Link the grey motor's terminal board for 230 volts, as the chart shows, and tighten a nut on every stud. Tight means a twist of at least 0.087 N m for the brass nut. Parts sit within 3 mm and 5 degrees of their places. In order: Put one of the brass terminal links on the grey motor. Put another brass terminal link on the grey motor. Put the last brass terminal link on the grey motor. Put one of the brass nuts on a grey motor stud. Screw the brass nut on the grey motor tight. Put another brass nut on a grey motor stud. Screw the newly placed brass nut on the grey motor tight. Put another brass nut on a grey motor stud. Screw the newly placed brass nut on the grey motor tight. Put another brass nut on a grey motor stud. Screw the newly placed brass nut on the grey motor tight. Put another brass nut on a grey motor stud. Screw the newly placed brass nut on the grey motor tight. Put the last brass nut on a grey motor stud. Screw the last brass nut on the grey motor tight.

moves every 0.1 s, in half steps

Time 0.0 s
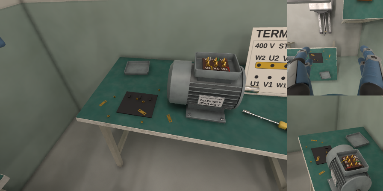C542 R403526328500600500403500526126t518426647i518574647m482574647r482426647e436428247

hold
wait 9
B505500500
B516500500
B532500500
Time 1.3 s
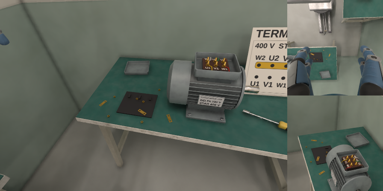C542 R404526332500600500403500526126t518426647i518574647m482574647r482426647e436428249

B546500500
B554500500
B556500500
B553500500
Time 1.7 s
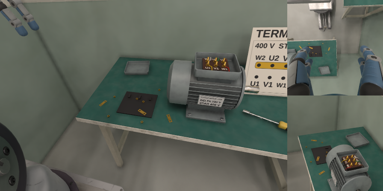C542 R410526354500600500403500526126t518426647i518574647m482574647r482426647e442428270

B545500500
B532500500
B515500500
hold
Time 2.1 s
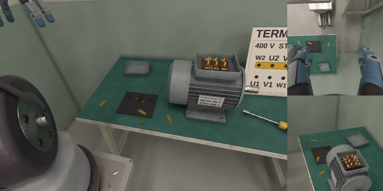C542 R413526366500600500403500526126t518426647i518574647m482574647r482426647e446428284

hold
hold
hold
hold
R505512503500502500500t500502500i500498500m500498500r500502500
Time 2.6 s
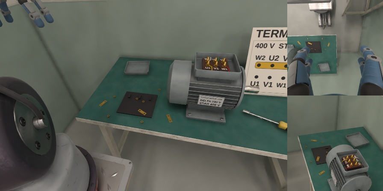C542 R413526365500600500403500526126t518426647i518574647m482574647r482426647e446428283

R511526506500504500500t500506500i500494500m500494500r500506500
R516538509500506500500t500509500i500491500m500491500r500509500
R519544510500508500500t500510500i500490500m500490500r500510500
R520548513500508500500t500509500i500490500m500490500r500510500
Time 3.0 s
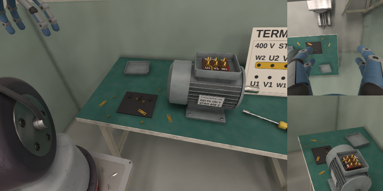C542 R416533367500600500405500530113t518435647i518564647m482564647r482436647e445429287

R519550515500508500500t500507500i500490500m500490500r500510500
R521552516500510500500t500506500i500489500m500489500r500511500
R523556517500510500500t500505500i500489500m500489500r500511500
R525562518503510499500t500506500i500489500m500489500r500511500
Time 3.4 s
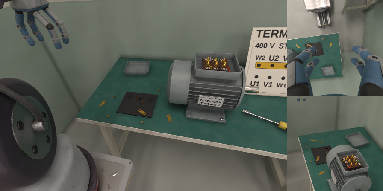C542 R421545370500600499407500537091t518444647i518552647m482552647r482448647e443430295

R525566518503510499500t500507499i500489495m500489495r500511495
R526566519500512500500t500508500i500489491m500489491r500511491
R526566519500512500500t500508499i500489487m500489487r500511487
R530566516500512500500t500509495i500490488m500490488r500510488
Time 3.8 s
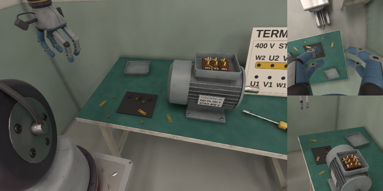C542 R426559374500600500410500544067t518453647i518537639m482537639r482463639e442433306

R530566516500510500500t500509492i500490492m500490492r500510492
R528564515501510498500t500509489i500490496m500490496r500510496
R526558514503510499500t500509489i500491499m500491499r500509499
R524554515502510501500t500510492i500495500m500495500r500505500
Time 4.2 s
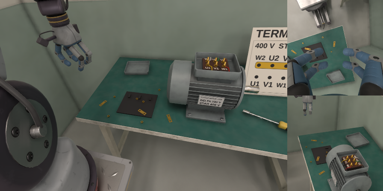C542 R433573378500600500414500551043t518466635i518525631m482525631r482475631e443438318

R523552517500510500500t500508496i500496500m500496500r500504500
R521548516500508500500t500507499
R518544512500506500500t500506500
R515538510501506498500t500506500i500499500m500499500r500501500
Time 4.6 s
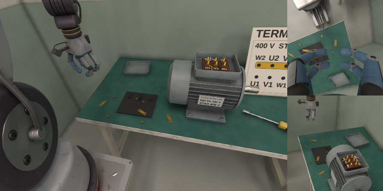C542 R437583381500600499417500556030t518475631i518521631m482521631r482479631e444443328

R510530510501506498500t500504498i500495498m500495498r500505498
R506516506t500500499i500499500m500499500r500501500
Rt500500499i500498499m500498499r500502499
Rt500501501i500502501m500502501r500498501
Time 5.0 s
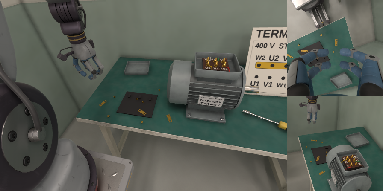C542 R439587382500600500419500559024t518479630i518519630m482519630r482481630e444445331

Rt500501501
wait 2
R499518502
R500538504500502500500
R500556509
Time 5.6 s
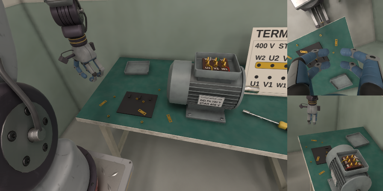C542 R439591382500600500419500559025t518479631i518520631m482520631r482480631e443447335

R500564509502502501500
R502572508502502501500
R504574505500502500500
R503572504500502500500
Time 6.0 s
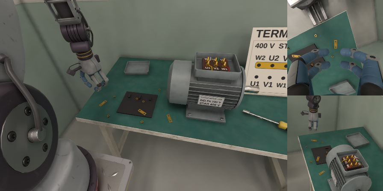C542 R439606384500600500420500560025t518479631i518520631m482520631r482480631e443457346

R500566504
R500556504502502501500
R500546504
R501526503500502500500
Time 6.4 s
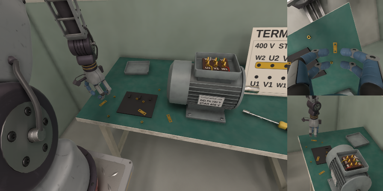C542 R439619385500600500421500561025t518479631i518520631m482520631r482480631e442466355

hold
hold
hold
hold
R500520500
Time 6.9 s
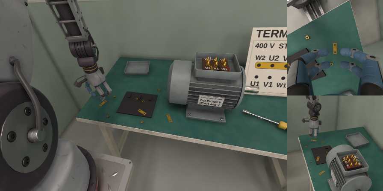C542 R439620385500600500421500562025t518479631i518520631m482520631r482480631e442467356

R500538500
R500546500
R498540499
R498534499
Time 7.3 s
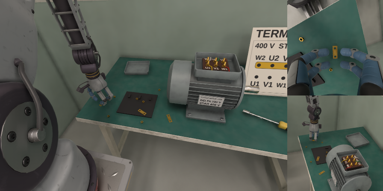C542 R439628385500600500421500562025t518479631i518520631m482520631r482480631e441474361

R499526497
R501514498
hold
hold
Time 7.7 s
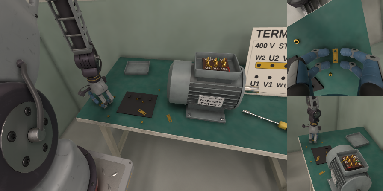C542 R439632385500600500421500562025t518479631i518520631m482520631r482480631e441477363

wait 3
R500502500
hold
R500502500
R500502500
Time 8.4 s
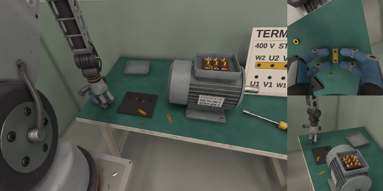C542 R439632385500600500421500562025t518479631i518520631m482520631r482480631e441477363

R500504500
hold
R500502500
hold
R500502500
R500502500
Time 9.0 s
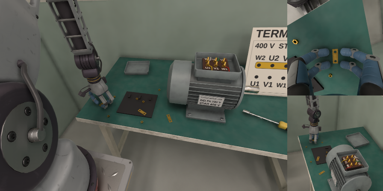C542 R439633385500600500421500562025t518479631i518520631m482520631r482480631e441478363

R500502500
R500502500
hold
hold
